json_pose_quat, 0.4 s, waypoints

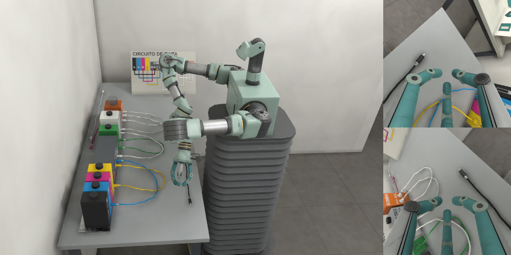R 368 -231 111, 17 -62 -77, -19 74 -64, 24, tips 0 -20 147, 17 10 147, -17 10 147. L 367 242 112, 16 62 -77, 19 74 64, 24, tips 0 20 147, 17 -10 147, -18 -10 147. Base. Camera 470 1367 1181, -11 -82 -56, -99 10 4
{"right": {"position": [0.368, -0.231, 0.111], "rotation": [0.046, -0.121, 0.932, -0.338], "gripper": 0.024, "thumb": [0.000, -0.020, 0.147], "index": [0.017, 0.010, 0.147], "middle": [-0.017, 0.010, 0.147]}, "left": {"position": [0.367, 0.242, 0.112], "rotation": [0.045, 0.116, 0.933, 0.338], "gripper": 0.024, "thumb": [0.000, 0.020, 0.147], "index": [0.017, -0.010, 0.147], "middle": [-0.018, -0.010, 0.147]}, "base": [0.000, 0.000, 0.000]}

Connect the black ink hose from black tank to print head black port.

{"right": {"position": [0.320, -0.264, 0.076], "rotation": [0.001, 0.004, 0.940, -0.340], "thumb": [0.000, -0.019, 0.147], "index": [0.017, 0.010, 0.146], "middle": [-0.017, 0.011, 0.147]}, "left": {"position": [0.318, 0.214, 0.077], "rotation": [-0.004, -0.011, 0.940, 0.342], "thumb": [0.000, 0.020, 0.146], "index": [0.017, -0.011, 0.147]}}
